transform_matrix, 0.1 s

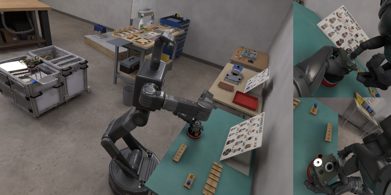R 344 12 943, 2 1 -100, -68 -74 -2, 32, tips 21 21 125, 24 67 126, 6 67 125, -10 41 66, -21 39 60. L 388 14 896, 33 -94 -9, -94 -33 1, 51, tips 16 -18 128, 27 -86 127, 3 -82 130, -13 -118 118, -30 -109 99. Base. Camera 105 -1127 1840, -9 82 -56, 97 21 14
right matrix: 0.736 -0.677 0.017 0.344 -0.677 -0.736 0.007 0.012 0.008 -0.017 -1.000 0.943; gripper: 0.032; thumb: 0.021 0.021 0.125; index: 0.024 0.067 0.126; middle: 0.006 0.067 0.125; ring: -0.010 0.041 0.066; little: -0.021 0.039 0.060
left matrix: 0.039 -0.945 0.326 0.388 -0.079 -0.328 -0.941 0.014 0.996 0.011 -0.087 0.896; gripper: 0.051; thumb: 0.016 -0.018 0.128; index: 0.027 -0.086 0.127; middle: 0.003 -0.082 0.130; ring: -0.013 -0.118 0.118; little: -0.030 -0.109 0.099
base: 0.000 0.000 0.000

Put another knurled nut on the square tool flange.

right matrix: 0.972 -0.237 0.001 0.340 -0.237 -0.972 0.006 0.015 0.000 -0.006 -1.000 0.941; gripper: 0.027; thumb: 0.012 0.026 0.125
left matrix: 0.032 -0.945 0.326 0.388 -0.084 -0.328 -0.941 0.015 0.996 0.002 -0.090 0.896; gripper: 0.036; thumb: 0.018 -0.049 0.123; index: 0.025 -0.067 0.127; middle: 0.003 -0.072 0.129; ring: -0.014 -0.117 0.118; little: -0.031 -0.110 0.098
